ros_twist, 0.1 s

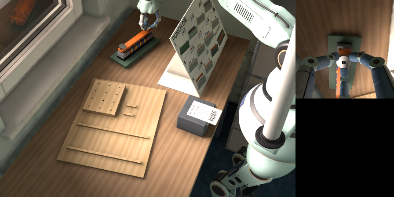R 676 -73 99, -1 0 -100, -91 41 1, 23, tips 0 -20 147, 16 9 146, -18 10 147. Base. Camera -207 958 1149, 43 -50 -75, -75 -66 1

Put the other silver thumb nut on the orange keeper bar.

twist: {linear: {x: 0.010, y: 0.007, z: -0.029}, angular: {x: 0.00, y: 0.00, z: 0.00}}
gripper: {position: 0.008}
thumb: {thumb_x: 0.000, thumb_y: 0.000, thumb_z: 0.000}
index: {index_x: 0.000, index_y: 0.000, index_z: 0.000}
middle: {middle_x: 0.000, middle_y: 0.000, middle_z: 0.000}
cmd_vel: {linear: {x: 0.000, y: 0.000}, angular: {z: 0.00}}
